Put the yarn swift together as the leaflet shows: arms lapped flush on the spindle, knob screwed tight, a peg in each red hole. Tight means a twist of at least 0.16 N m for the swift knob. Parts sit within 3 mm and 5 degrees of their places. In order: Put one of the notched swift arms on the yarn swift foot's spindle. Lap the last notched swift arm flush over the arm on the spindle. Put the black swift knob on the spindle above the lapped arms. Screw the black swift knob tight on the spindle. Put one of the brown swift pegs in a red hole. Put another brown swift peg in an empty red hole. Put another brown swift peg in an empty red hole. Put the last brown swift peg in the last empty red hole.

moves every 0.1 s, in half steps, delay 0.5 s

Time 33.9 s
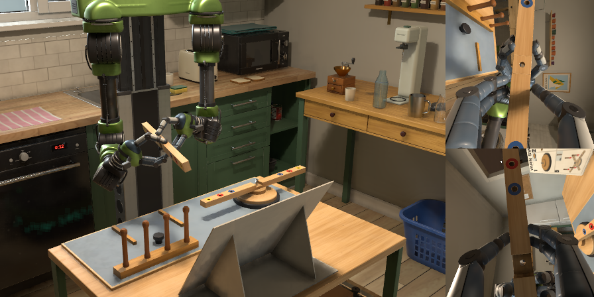C519 R454641656597478487523597507023t500479645i512520646m488520646e391670750 L450641675441520422474404495036t500527645i512474647m488474647e483670803

Lt500483493i500514495m500513495
Lt500472487i500522491m500521492
Lt500470485i500525489m500523490
Li500525489m500524490
hold
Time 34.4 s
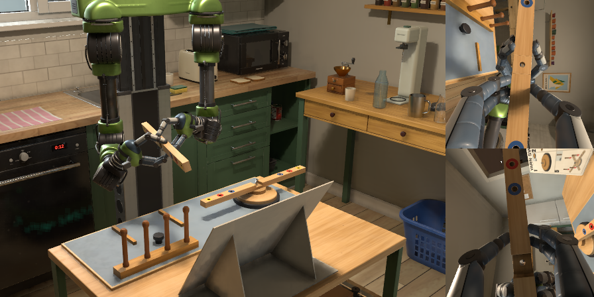C519 R454641656597478487523597507023t500479645i512520646m488520646e391670750 L450641675441520422474404495027t500523646i512479647m488479647e483670803

hold
Rt500514495i500486495m500486495
R498500502t500501500i500499500m500499500
Rt500499500i500501500m500501500
R494500500t500498500i500503500m500502500
R488502498t500497500i500503500m500503500
R480504494t500492500i500509500m500508500
R466510489t500487500i500512499m500513499
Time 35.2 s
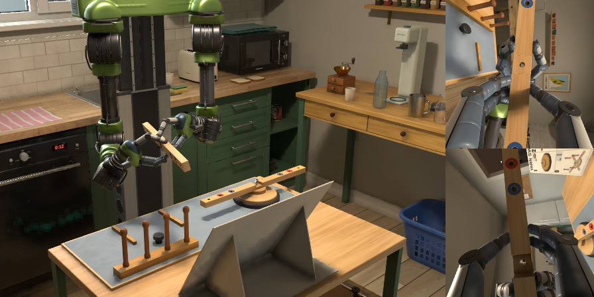C519 R454641656597478487523597507024t500479645i512520647m488520646e391670750 L450641675441521422474404494024t500521644i512480647m488480646e483670803

R456512485t500490501i500510500m500510500
R454512485498500500500t500494500i500506500
R464510487m500502500
R478504492
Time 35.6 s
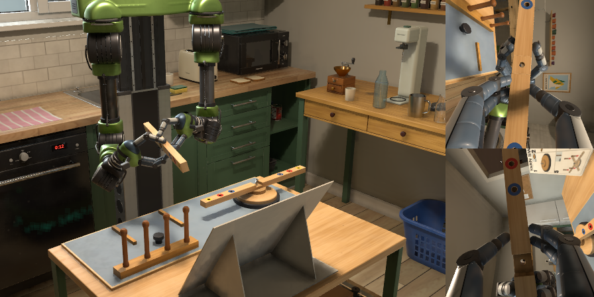C519 R453642656597478487523597507031t500475645i512523647m488524647e391670750 L450642675441521422474404494024t500521644i512480647m488480646e483670803

hold
hold
L502498504
R500498504
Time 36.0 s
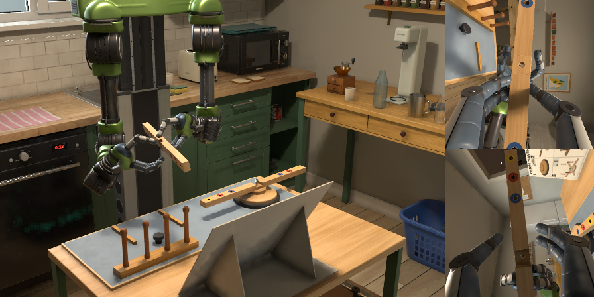C519 R446644653597478487523597507053t500464645i512534647m488535647e392670748 L450642675441521422474404494024t500521644i512480647m488480646e483670803

hold
R494500500 L506502506500500498500
R482504496 L518506510504498494500
R466508489498502502500 L540514517508496486500
R452514481492506506500 L564522527514494478500
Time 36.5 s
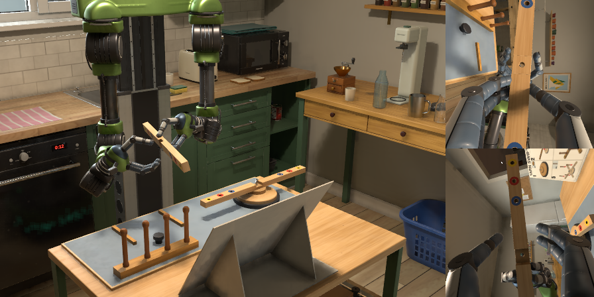C519 R444644652597478487523597506054t500464645i512535647m488535647e392670747 L450642675441520422474404494024t500521644i512480647m488480646e483670803

R452516477478514518500 L583530533517492470500
R466516475461526535500 L593534536521490466500
R484512478443536549500 L593536536523490464500
R500510482429542559500 L591536534525488462500
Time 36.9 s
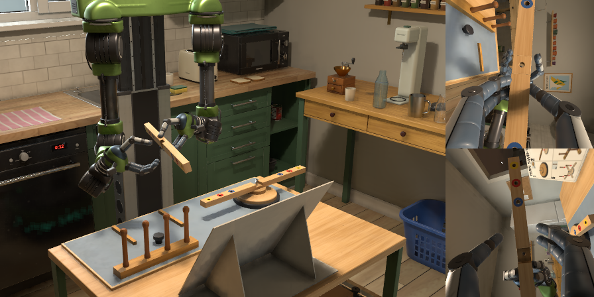C519 R443645651597478487523597507054t500464645i512535647m488535647e392670747 L452643676441523422472404493024t500521644i512480647m488480646e483670804

R508510484419542561500 L587534532525488462500
R512510484413538560500 L583532531525488462500
R514512484409532558500 L581530529523488462500
R514512484409526556500 L577530529523490462500
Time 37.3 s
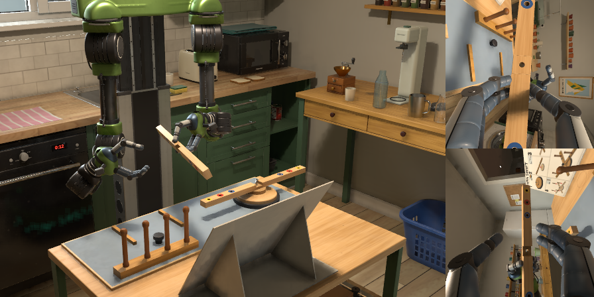C519 R436648647597488480511599491054t500464645i512535647m488535647e391670743 L465648681450539423458411482023t500520644i512480647m488480646e483670807

R512512484405522554500 L574528527523490462500
R512512484403514552500 L570528527525490462500
R512512484401508552500 L568528525525488460500
R512514482399502550500 L564528525525488460500
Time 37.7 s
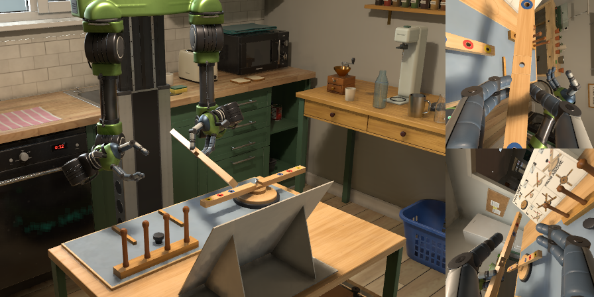C519 R437650643591506458472582451054t500464645i512535647m488535647e391670743 L480655686466559427441426467023t500520644i512480647m488480646e484670807

R510514480399496550500 L562528523525488460500
R510514480399490548500 L560528521525488462500
R510512480399484548500 L560528521525488462500
R510512480399480548500 L558528521523490462500
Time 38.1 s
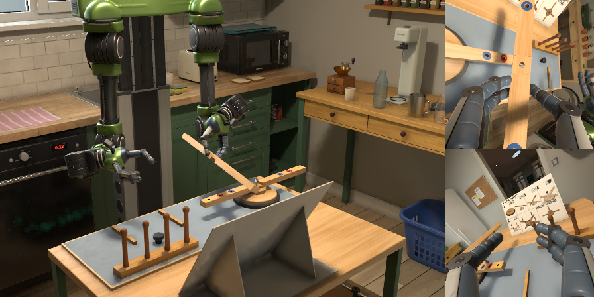C519 R439653640583506444445533423054t500464645i512535647m488535647e391670743 L492660690484574435430445454023t500520644i512480647m488480646e485670805

R510512480401474548500 L556528521523490462500
R510512478403468548500 L552530521521490464500t500472487i500526488m500525489
R510510478405462550500 L546532521517492472500
R510510476407458552500 L538538519512494480500
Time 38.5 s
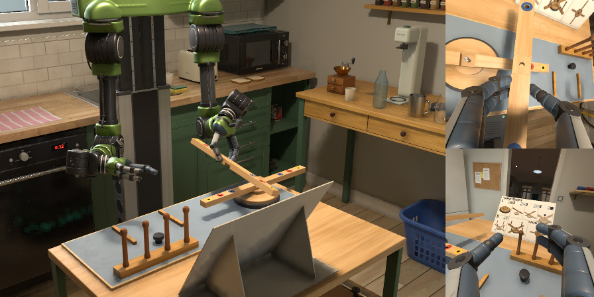C519 R441655636583496445446471421054t500464645i512535647m488535647e391670738 L503666694506584446423470443023t500520644i512480647m488480646e486670802

R510510476411454552500 L528538519
R512508478413450554500 L520538516504498494500
R514508478417446555500 L512530512
R514506478421442559500 L506520508
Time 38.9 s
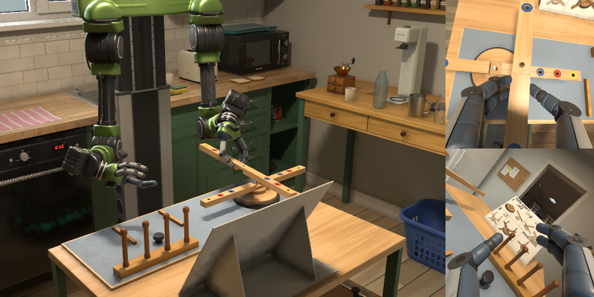C519 R442657633592493462472420447054t500464645i512535647m488535647e391668730 L513671697527587459423494436023t500521644i512480647m488480646e486670800

R514506476425440561500 L502512504
R514506476429436565500 L500504504
R516506478433434567500
R518506478439434569500
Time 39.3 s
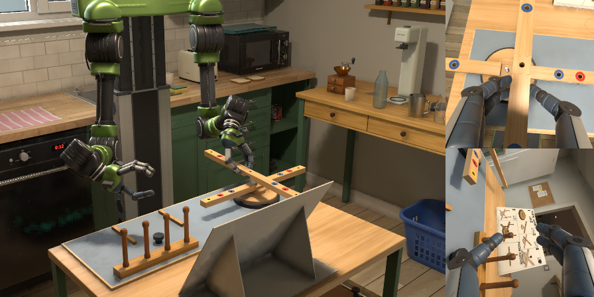C519 R444660629599508489507401492054t500464645i512535647m488535647e391665717 L518677700534587463424502435023t500521644i512480647m488480646e486670803

R520506480445434571500
R520506480451434575500
R520508480457434579500
R522508480461434581500
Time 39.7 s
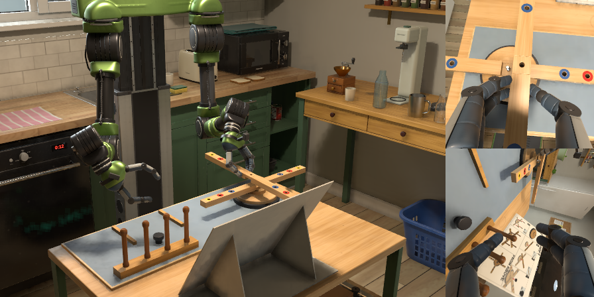C519 R446662625590542512534416541054t500464645i512535647m488535647e395660705 L519680700534587464424503435023t500521644i512480647m488480646e485670804

R520518482467440577500
R518534486473450566500
R512558492483466548500
R506582498490480528500
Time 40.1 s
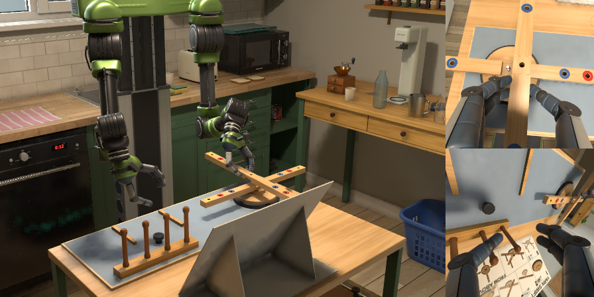C519 R449665621557579522539450577054t500464645i512535647m488535647e403654697 L519680700534587464424503435023t500521644i512480647m488480646e485670804

R500592500
R498588502
R498568502498500500500
R500544504
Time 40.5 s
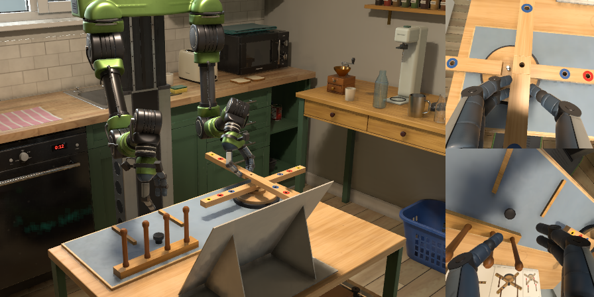C519 R451669618513598518525479595054t500464645i512535647m488535647e415650694 L519680700534587464424503435023t500521644i512480647m488480646e485670804

R500522502
hold
hold
hold
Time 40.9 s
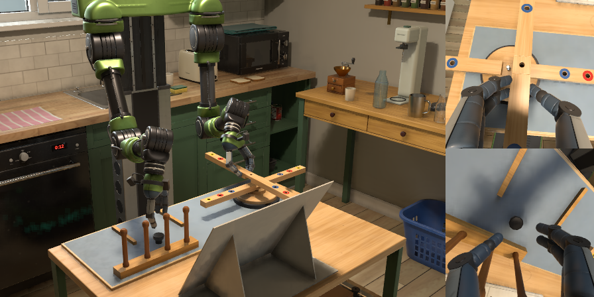C519 R451684617503599516521484596054t500464645i512535647m488535647e416652698 L519680700534587464424502435023t500521644i512480647m488480646e485670804

hold
hold
hold
L498496500
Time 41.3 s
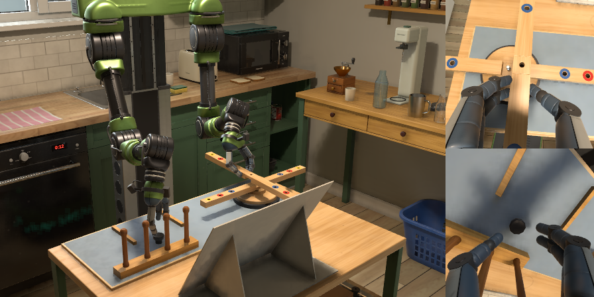C519 R451688617503599515521484597054t500464645i512535647m488535647e416654700 L519680700534587464424502435023t500521644i512480647m488480646e485670804

Lt500473488
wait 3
L504500508498500498500
L512502514496500498500
L522504522494500496500
L526504526492500494500
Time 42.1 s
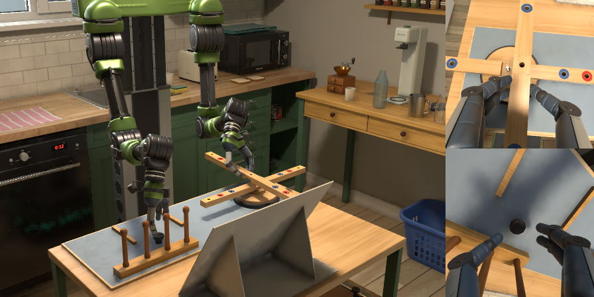C519 R451688617503599515521484597054t500464645i512535647m488535647e415654700 L519680700534587464424502435023t500521644i512480647m488480646e485670804

L522508524
L516512516494500496500
L508514508
L502516504
L500514502
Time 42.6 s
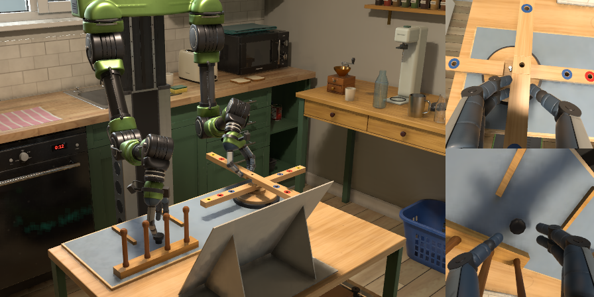C519 R451688617503599515521484597054t500464645i512535647m488535647e415654700 L520680701535586462424502435023t500521644i512480647m488480646e484670806

L498512504
L498510504
L498508502
hold
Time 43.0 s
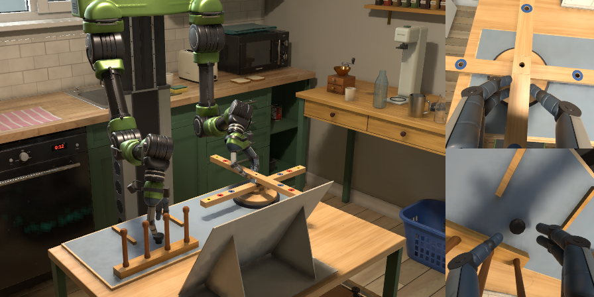C519 R451688617503599515521484597054t500464645i512535647m488535647e415654700 L524682704537584460424502435024t500521644i512480647m488480646e483670810

L500504502
hold
hold
hold
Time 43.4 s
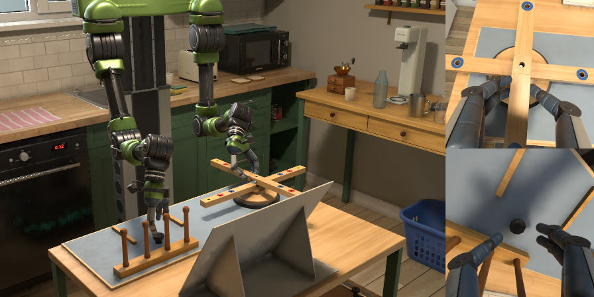C519 R451688617503599515521484597054t500464645i512535647m488535647e415654700 L524684704537584459424502435023t500521644i512480646m488480646e482670811

hold
hold
L500496502502500502500
L500490502504500502500
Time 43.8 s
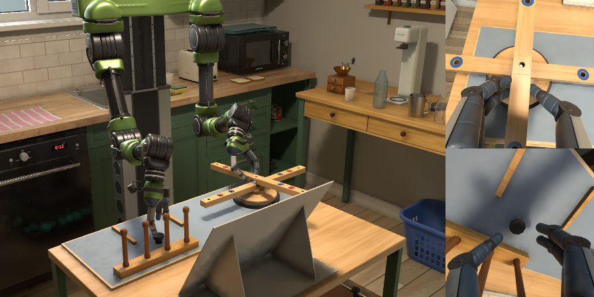C519 R451688617503599515521484597054t500464645i512535647m488535647e415654700 L524685704537583459424502435023t500521644i512480646m488480646e482670811

L500480502506500506500
L500470500508500506500
L496464496508500508500
L488466492508500506500
L480474486
L476482482
